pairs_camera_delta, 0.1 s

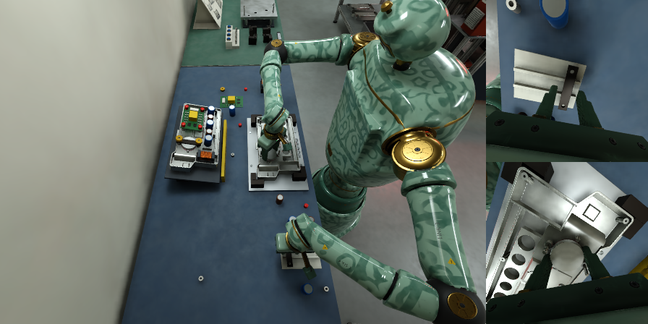R 110 -36 919, 2 55 84, -70 60 -38, 54. L 153 287 737, 1 55 84, -100 2 1, 35. Base. Camera 819, -1 -55 -84

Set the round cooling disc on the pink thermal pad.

R: position x=+0 y=+1 z=+1 rotation rx=-0.1 ry=-0.1 rz=+0.0 grip=-10 | L: position x=-1 y=+7 z=+11 rotation rx=-0.4 ry=-0.5 rz=+0.3 grip=-7 | base forward=+0 left=+0 turn_left=+0.0
